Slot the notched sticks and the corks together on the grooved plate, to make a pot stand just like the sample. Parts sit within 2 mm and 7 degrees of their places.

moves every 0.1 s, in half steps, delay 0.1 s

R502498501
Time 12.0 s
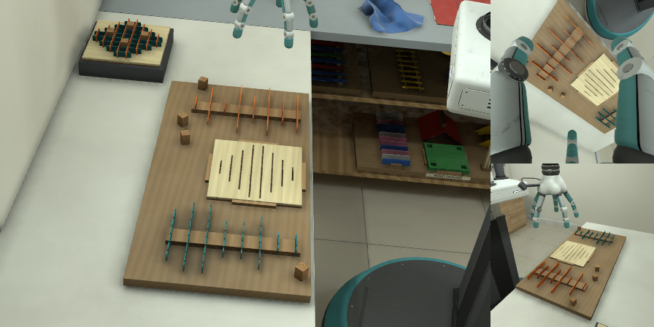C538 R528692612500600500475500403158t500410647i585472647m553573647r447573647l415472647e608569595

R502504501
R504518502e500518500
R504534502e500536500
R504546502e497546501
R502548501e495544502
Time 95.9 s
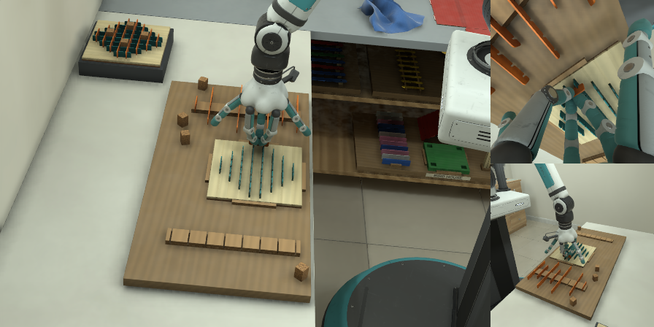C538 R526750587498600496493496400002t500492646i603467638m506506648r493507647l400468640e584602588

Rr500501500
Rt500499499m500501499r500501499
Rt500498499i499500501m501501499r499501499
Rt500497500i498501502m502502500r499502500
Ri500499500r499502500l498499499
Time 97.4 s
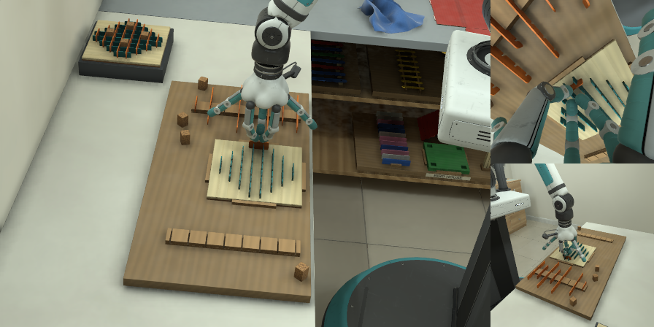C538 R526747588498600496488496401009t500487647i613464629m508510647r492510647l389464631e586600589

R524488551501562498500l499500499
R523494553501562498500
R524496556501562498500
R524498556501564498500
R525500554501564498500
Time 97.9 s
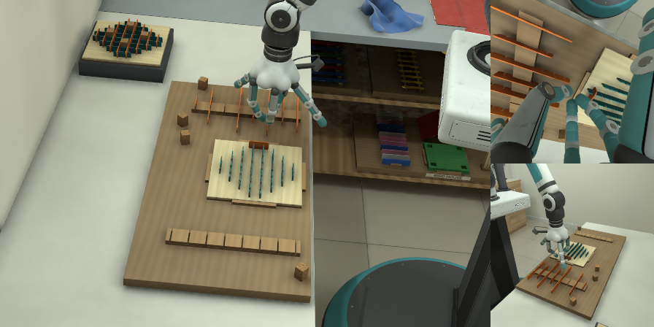C538 R532744601498600497437497422009t500487647i613463629m508510647r492510647l387463629e591597594

R525500554501562498500
R523498553501562498500
R523502553501562498500
R523508553503562499500
R522520546503556499500
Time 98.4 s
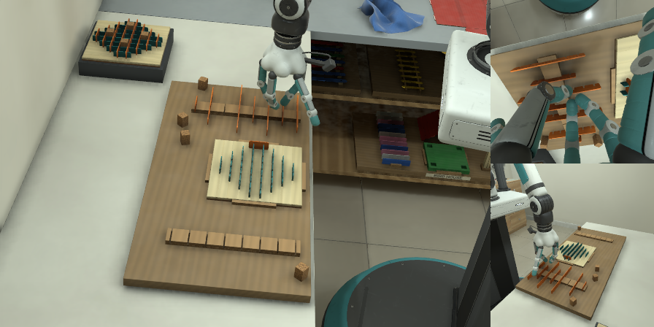C538 R538744615499600499405498470009t500487647i613463629m508510647r492510647l387463629e593596601

R515534530501548498500
R508538517501532498500
R504534506501514498500
R502522501
R502510501
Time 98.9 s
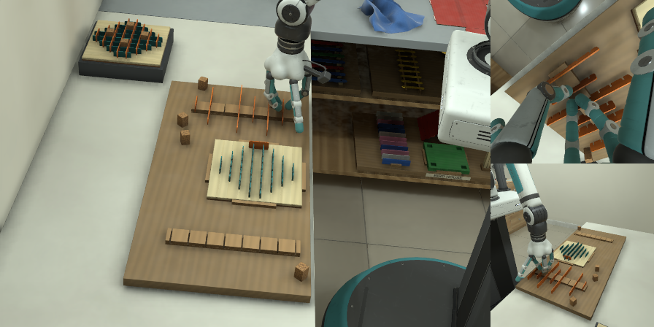C538 R541752622500600500400500506009t500487647i613463629m508510647r492510647l387463629e589601606

R502500501
hold
hold
Rt500503500m498497500r503497500
Rt500505500m497496500r504495500
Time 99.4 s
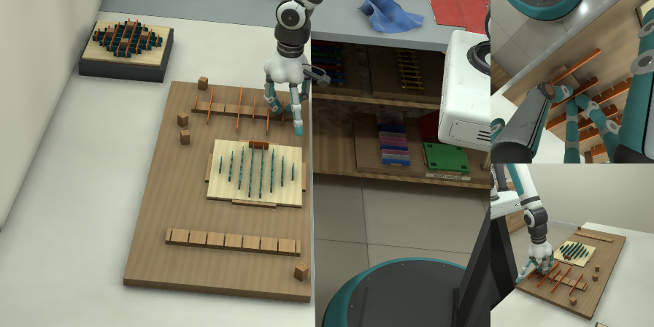C538 R541754622500600500400500506009t500487647i613463629m508510647r492510647l387463629e588602606

Rt500505500m496496500r504495499
Rt500505500m495494502r505494501
Rt500501499m495495501r505495500
Rt500504497i496501503m496497496r505495496l503501503
Ri494502505m497498494r505496494l506502505
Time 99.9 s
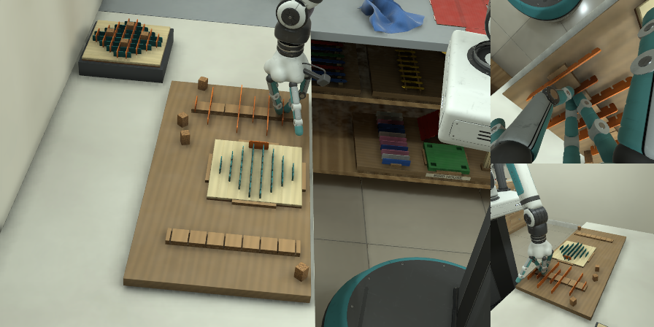C538 R541753622500600500400500506002t500491648i613463629m506506651r493506651l387463629e588602606

Rt500507497i494502505m495496494r507494497l506502505
R502494501t500506498i495502504l505502504
R502482501i495502504r506494498l506502504
R501470498499494502500i495502504l506502504
R500456494501482503500i496501503l506502504
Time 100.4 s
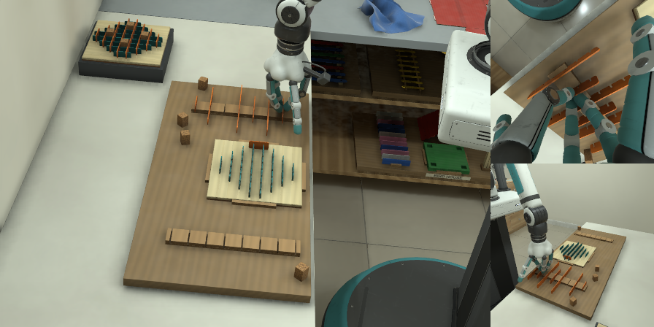C538 R540751622500600500400500505001t500492647i605466636m507506648r494506651l396466636e589601606

R496456479501464503500i496501503
R487468458501448503500
R480482444501438503500
R479490441501436503500
R479496441501436503500
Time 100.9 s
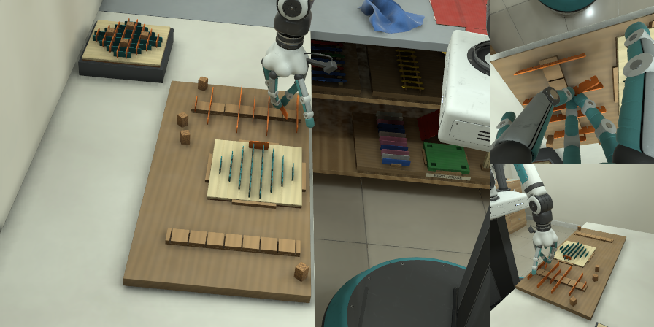C538 R537743612497600501407498464001t500492647i600467639m507506648r494506651l400468639e594596600

R480498439500436504500
R480498439500436504500
R480498439500436504500
R480498439500436504500
R480500439500436504500
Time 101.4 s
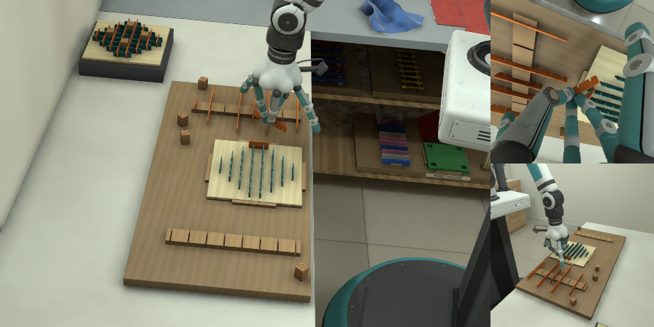C538 R531743596494600499443496418001t500492647i600467639m507506648r494506651l400468639e592596592

R481500442500438504500
R481504447500442504500
R487508460501454503500
R495516476501470503500
R498516490499486502500
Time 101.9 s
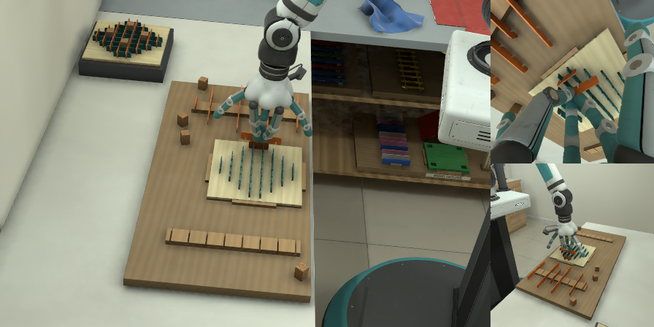C538 R526745582492600497490497401001t500492647i600467639m507506648r494506651l400468639e589598586

hold
hold
hold
hold
hold
R503502503491496505500
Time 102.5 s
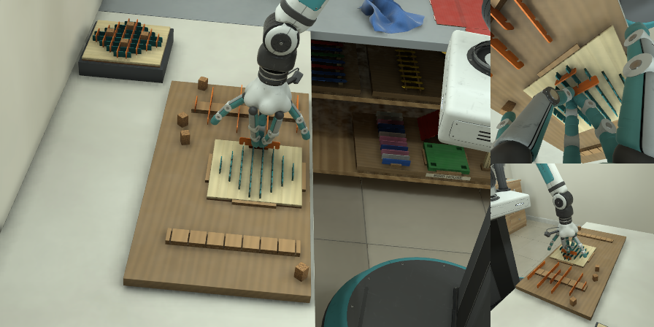C538 R526747581492600497494496400001t500492647i600467639m507506648r494506651l400468639e587599585

R505504504484494506500
R504506506489496506500
R502508501
R502508501
R502508501
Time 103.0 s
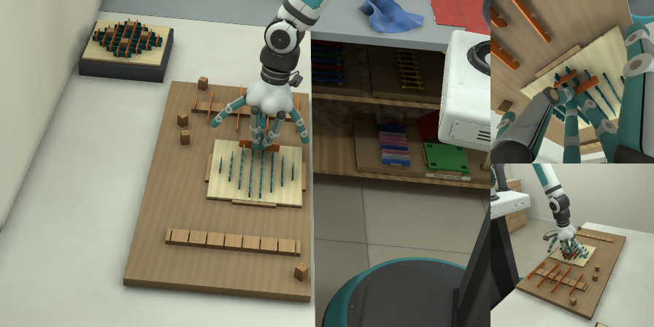C538 R526749581489599489497489401001t500492647i600467639m507506648r494506651l400468639e587600588

R504506502
R502506501
hold
hold
hold
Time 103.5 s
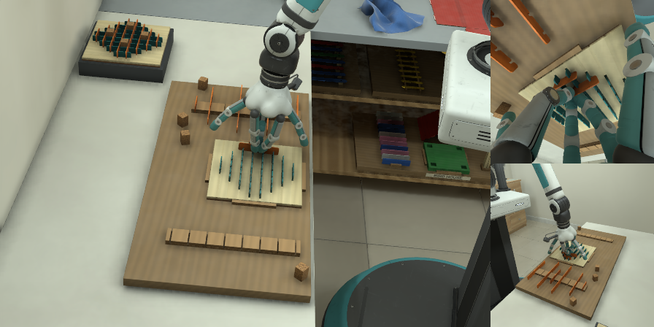C538 R526750582488599489497489401001t500492647i600467639m507506648r494506651l400468639e586601588

Rt500504498m496497497r504495497
Rt500501499m499499499r502498499
Rt500499500m500501500r500501500
Rm500501500r499502499
Rt500499500m500501500r499502498
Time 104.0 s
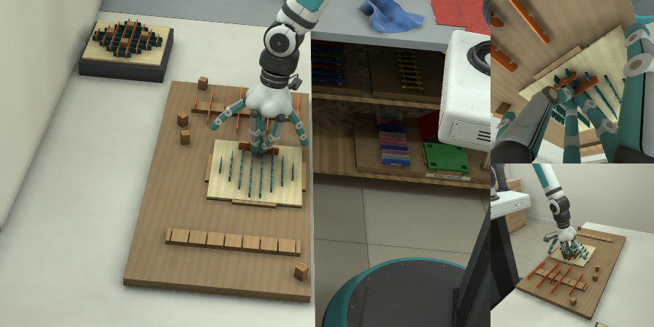C538 R526750582488599489497489401003t500491648i600467639m507507649r494506651l400468639e586601588

Rm501501499r497504499
Rt500497499m502502499r498503498
Rt500496499i504499497m502503499r498504498l496499497
Rt500497499i508497494m500503499r500502498l492497494
Rt500499500i510497492l490497493
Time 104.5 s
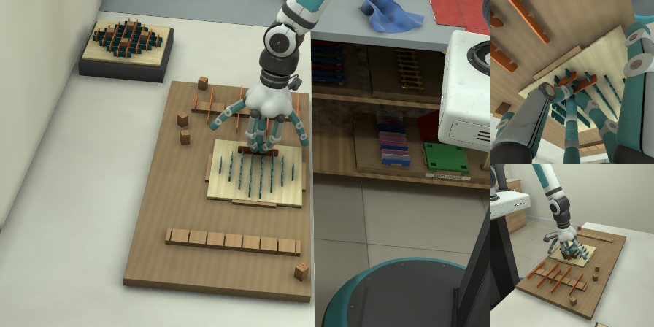C538 R526750582489599489497489401010t500487647i602467638m509509647r492510648l399467638e586601588

Rt500501500i508497493m499500499r501500499l491497493
Ri506498495
Rl497499497
Rm499500500
hold
R504496502
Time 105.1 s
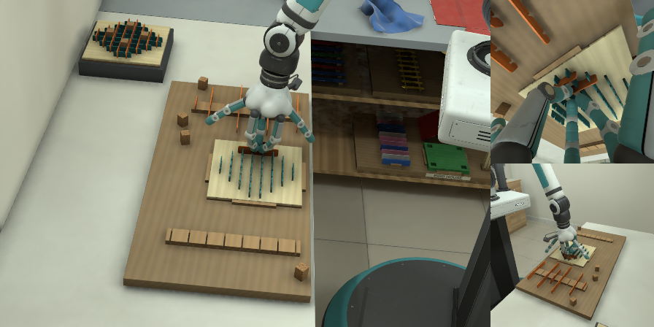C538 R526750582489599489497489401009t500488647i613463629m508510646r492510646l388464630e586601588

R503482503498502499500
R504470506498508499500
R515468521499528497500
R525474539500548496500
R532484553500560494500
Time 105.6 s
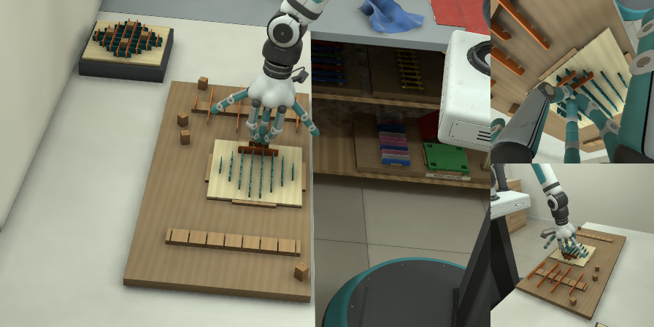C538 R528745585489599490483488402009t500488647i613463629m507510647r492510647l388464629e589598589

R536492559501564492500
R537496561499564491500
R537498561499564493500
R537498561500564494500
R537498561501564492500
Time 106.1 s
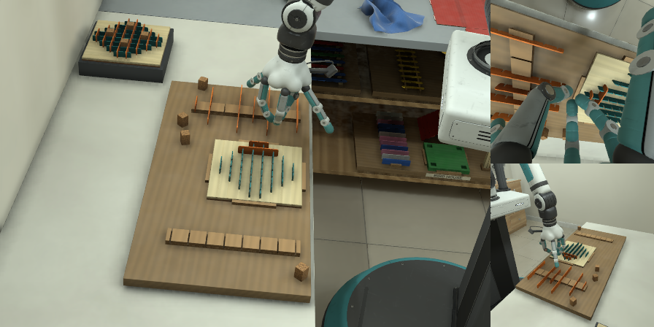C538 R537744600491600496431491428009t500488647i613463629m507510647r492510647l388464629e594594594

R537498561501566492500
R537500561501566492500
R537504561500564494500
R534512558500562494500
R527526544500554494500
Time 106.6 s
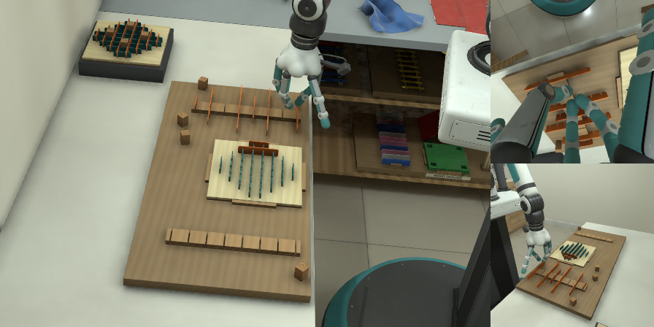C538 R546744617497600500402497480009t500488647i613463629m507510647r492510647l388464629e597593601

R517538527500542494500
R508538512501524498500
R503530503500508500500
R504516500
hold
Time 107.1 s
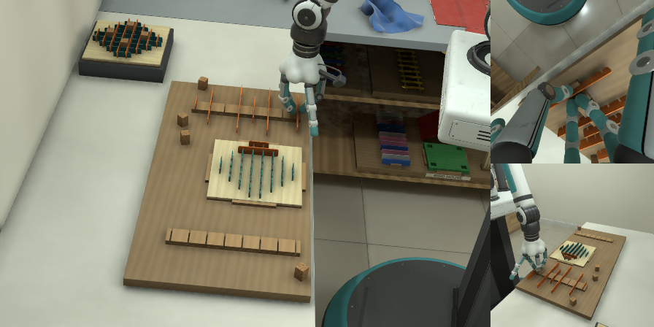C538 R549753622500600500400500506009t500488647i613463629m507510647r492510647l388464629e592599606

R502500501
hold
Rt500502500m499499500r501499500
Rt500505500m497496500r503496500
Rt500505500
Rt500505500m497496500r504496500
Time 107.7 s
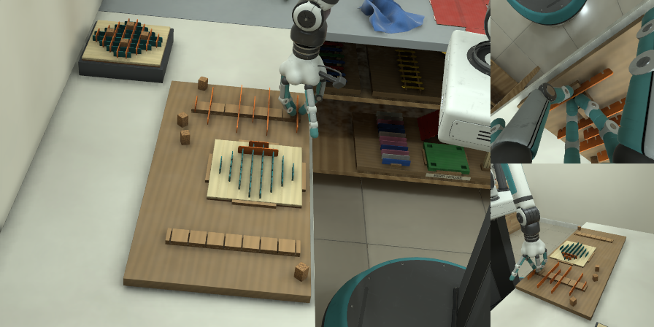C538 R549754622500600500400500506007t500490647i613463629m507509647r493510647l388464629e591599606

Rt500502500m495494502r505494502
R502498501t500503498i499500501m497497498r504496499l500500501
Rt500505496i496502504m496497495r503497495l504501503
Ri494502505l505502505
R502498501t500504497r503498495l506502505
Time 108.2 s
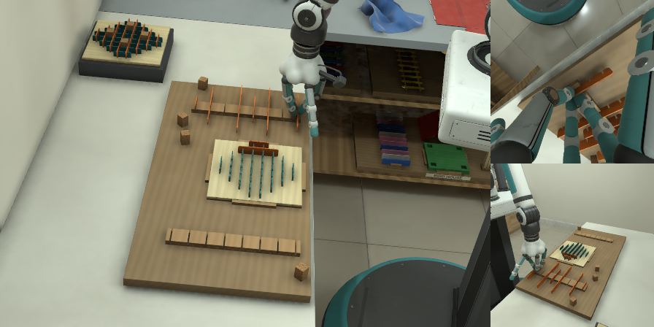C538 R549753622500600500400500506001t500492647i612464630m506506649r494506649l388464630e591599606

R502486501t500503499i496501503l506502505
R503474499500498500500i495502504l506502505
R500462494500488500500t500503499i494502504l506502504
R494454484502474501500
R482462464501456503500i496501502
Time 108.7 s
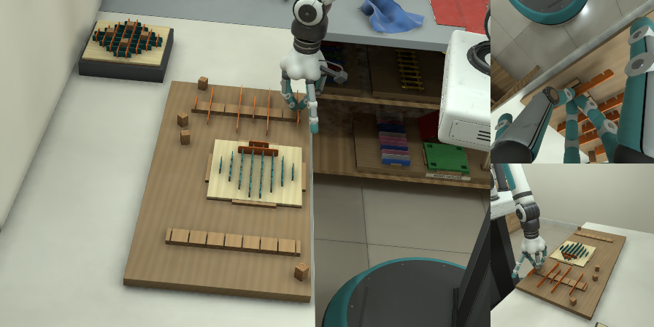C538 R549749621500600500400500502002t500493647i603467637m506508647r493508647l397467637e594596605

R473476445501442503500l501500501
R467488434501436503500
R464494431500434504500
R466498431500434504500
R466498431500434504500
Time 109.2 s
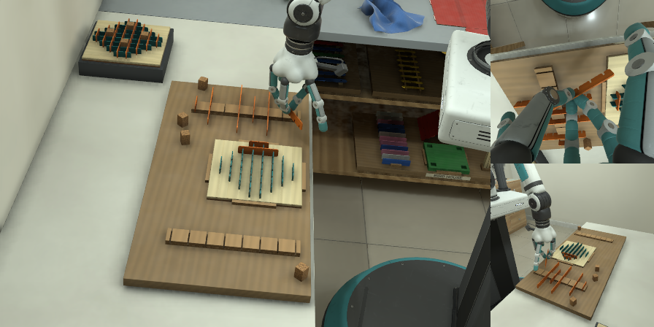C538 R541743607497600501412498453002t500493647i599468639m506508647r493508647l400467639e596594596

R466498431500434504500
R466498431500434504500
R466500431501434503500
R467500434501436503500
R471502440498442504500
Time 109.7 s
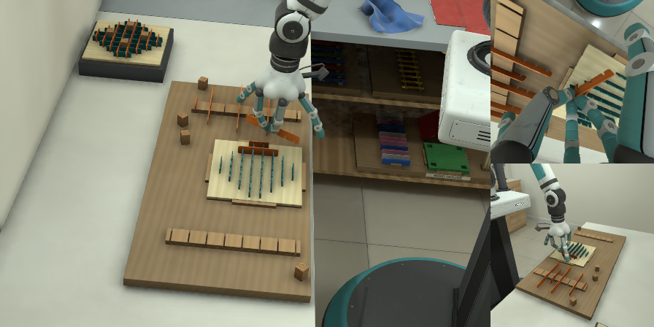C538 R532743588494600499456497410002t500493647i599468639m506508647r493508647l400467639e592596588

R476504449498450504500
R484512467499464502500
R492516483499480502500
R498512495
hold
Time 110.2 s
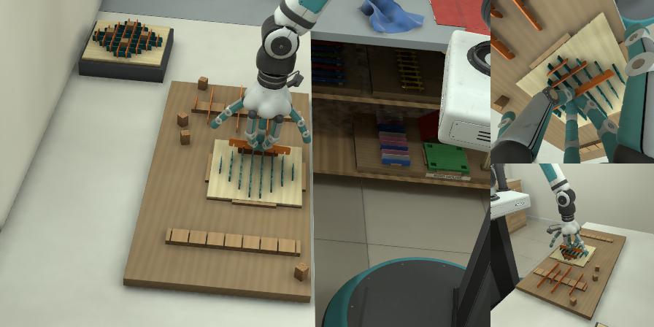C538 R526746576493600497494496400002t500493647i599468639m506508647r493508647l400467639e588599583

hold
hold
hold
R503504503502498501500
R503510503
R501510503503498499500
